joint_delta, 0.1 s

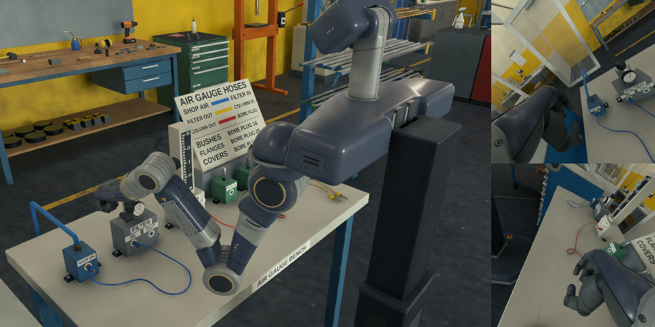R joints 83 63 -81 69 99 -94 -83, 377 -421 110, -16 4 -99, 33 95 -1, 10, tips 17 29 106, 17 65 108, 7 44 74, -10 41 66, -21 39 59. L joints 18 28 16 121 12 -100 -17, 467 359 273, 25 5 -97, -95 -17 -26, 12, tips 17 -28 107, 18 -66 108, 7 -44 74, -10 -40 66, -21 -39 59. Torso joints 683. Base. Camera -368 817 850, 60 -67 -43, -74 -67 1

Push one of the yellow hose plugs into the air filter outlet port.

R500507507429494459340500t500501500i500500500m500500500r500500499l499500500 L500500500500500500500499t499500500i500500500m500500500r500500500l500500499 B500500500
